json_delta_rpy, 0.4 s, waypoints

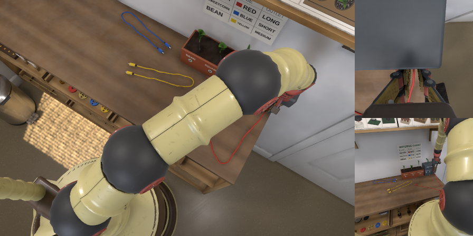R 672 -295 66, 3 0 -100, 2 -100 0, 13. Base. Camera 140 -157 986, 31 15 -94, 53 -85 4

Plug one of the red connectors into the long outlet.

{"arm": {"position": {"x": 1.4, "y": 0.1, "z": 0.0}, "grip": 0.00}}
